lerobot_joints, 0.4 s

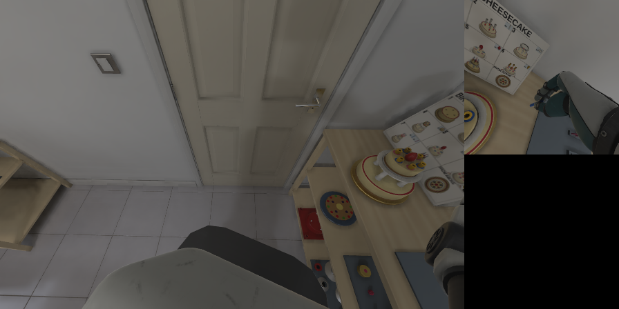R joints 51 32 62 -6 -92 49, 540 -593 272, 1 3 -100, 31 -95 -3, 0, tips 16 39 125, 23 54 126, 6 54 126, -10 41 64, -21 39 59. Torso joints 462. Base. Camera 62 20 695, 55 22 -80, 37 -93 -1
{"j1.pos": 50.9, "j2.pos": 32.4, "j3.pos": 61.8, "j4.pos": -6.4, "j5.pos": -92.4, "j6.pos": 49.0, "grip.pos": 0, "thumb_x.pos": 16.2, "thumb_y.pos": 39.4, "thumb_z.pos": 125.0, "index_x.pos": 23.1, "index_y.pos": 54.0, "index_z.pos": 125.6, "middle_x.pos": 6.0, "middle_y.pos": 54.1, "middle_z.pos": 126.1, "ring_x.pos": -9.9, "ring_y.pos": 40.6, "ring_z.pos": 64.5, "little_x.pos": -21.3, "little_y.pos": 38.7, "little_z.pos": 58.7, "t1.pos": 462.4, "forward.pos": 0.0, "left.pos": 0.0, "turn_left.pos": 0.0}

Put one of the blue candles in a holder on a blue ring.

{"j1.pos": 50.3, "j2.pos": 32.9, "j3.pos": 62.6, "j4.pos": -5.7, "j5.pos": -92.6, "j6.pos": 49.1, "grip.pos": 0, "thumb_x.pos": 15.6, "thumb_y.pos": 42.1, "thumb_z.pos": 124.3, "index_x.pos": 23.1, "index_y.pos": 54.0, "index_z.pos": 125.6, "middle_x.pos": 5.8, "middle_y.pos": 51.4, "middle_z.pos": 124.8, "ring_x.pos": -9.9, "ring_y.pos": 40.7, "ring_z.pos": 64.2, "little_x.pos": -21.1, "little_y.pos": 38.7, "little_z.pos": 58.7, "t1.pos": 462.4, "forward.pos": 36.1, "left.pos": 23.2, "turn_left.pos": 9.5}
